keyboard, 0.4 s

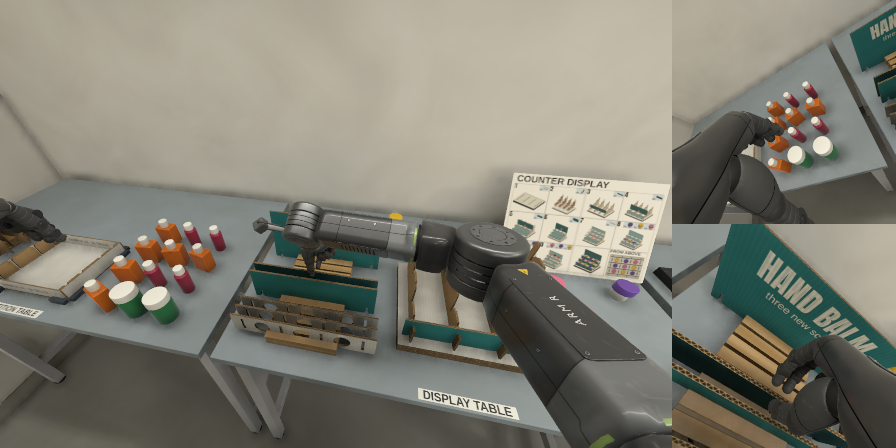R -58 513 460, -2 99 -13, 19 13 97, 13, tips 15 33 124, 24 61 125, 6 61 125, -10 40 66, -21 39 60. L -448 275 254, 0 100 0, 6 0 -100, 96, tips 15 12 123, 21 -106 124, 4 -106 125, -13 -107 122, -28 -104 102. Base. Head -3 39. Camera 1490, 0 62 78, 100 0 0

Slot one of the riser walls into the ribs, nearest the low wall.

R> f13 s1
